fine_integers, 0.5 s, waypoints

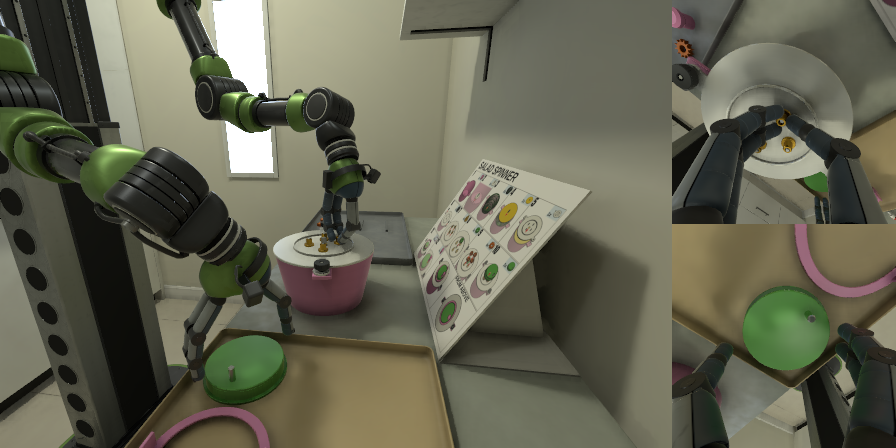R 510 -259 49, 0 0 -100, -64 -77 0, 116, tips 0 -67 145, 12 66 147, -12 66 147. L 589 -19 136, -11 10 -99, 70 -70 -14, 3, tips 0 11 145, 12 -9 146, -12 -9 146. Base. Camera 727 -580 336, -24 93 -29, 97 25 -1
51050,-25895,4934,-29572,10602,-62,11582,0,-6709,14549,1151,6592,14692,-1152,6574,14657,58913,-1868,13639,-27803,-11506,933,269,0,1087,14473,1152,-888,14578,-1152,-896,14625,0,0,0

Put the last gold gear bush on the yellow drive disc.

51033,-25820,4975,-29584,10656,-31,11565,0,-6808,14525,1151,6544,14729,-1151,6534,14711,58913,-1868,13239,-27831,-11661,851,0,0,833,14353,1151,-788,14594,-1152,-678,14541,45,-55,5
